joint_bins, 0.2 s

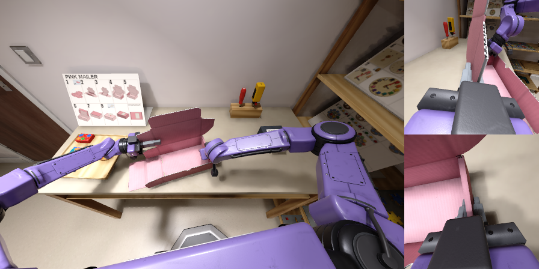R joints 88 43 71 121 -113 -79 106, 489 -100 25, 53 6 -85, 14 -99 1, 14. L joints 87 55 64 88 34 -66 -113, 528 121 125, 6 -100 -5, -99 -5 -14, 7. Torso joints 704. Base. Camera 123 -13 616, 64 -11 -76, -17 -99 0

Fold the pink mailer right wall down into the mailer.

128 128 128 128 128 128 129 11 128 129 128 128 128 128 127 56 128 128 128 128
